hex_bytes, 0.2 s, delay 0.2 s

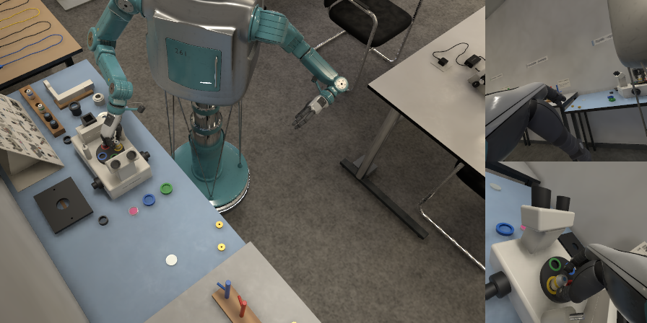R -409 1348 943, 2 100 -1, -55 1 -84, 8, tips 9 30 125, 19 61 126, 7 45 70. L 295 1320 1065, -68 67 -28, 21 55 80, 96, tips 15 12 123, 21 -106 124, 4 -106 125. Base. Camera 1471, 5 84 54, 100 -6 0

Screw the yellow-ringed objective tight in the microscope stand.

800800800800800800E557EB77381B7E7882817800800800800800800800800800000800800800800800800800800800800800800
